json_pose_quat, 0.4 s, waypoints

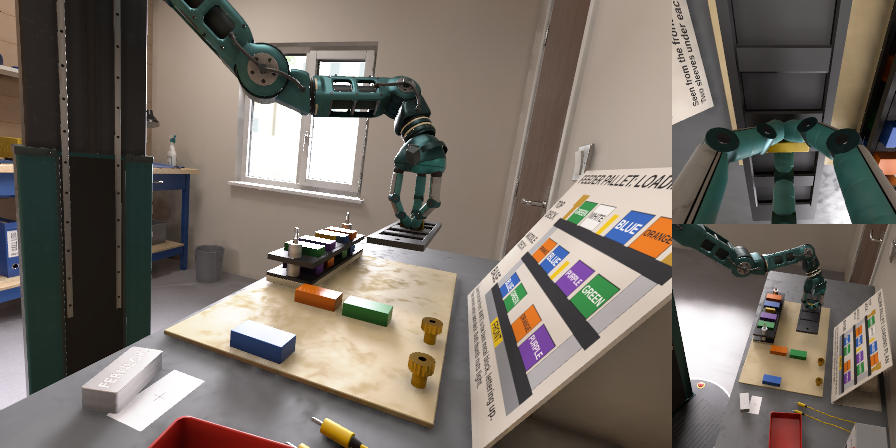R 442 419 140, 0 1 -100, -99 11 0, 5, tips 0 -6 151, 5 3 151, -17 10 152. Base. Camera 799 -158 235, -69 71 -17, 70 71 10
{"arm": {"position": [0.442, 0.419, 0.140], "rotation": [0.001, -0.665, 0.746, 0.003], "gripper": 0.005, "thumb": [0.000, -0.006, 0.151], "index": [0.005, 0.003, 0.151], "middle": [-0.017, 0.010, 0.152]}, "base": [0.000, 0.000, 0.000]}

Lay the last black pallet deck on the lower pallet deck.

{"arm": {"position": [0.317, 0.364, 0.154], "rotation": [0.004, -0.669, 0.743, 0.007], "gripper": 0.012, "thumb": [0.000, 0.012, 0.139], "index": [-0.018, -0.011, 0.132], "middle": [0.009, -0.005, 0.135]}}
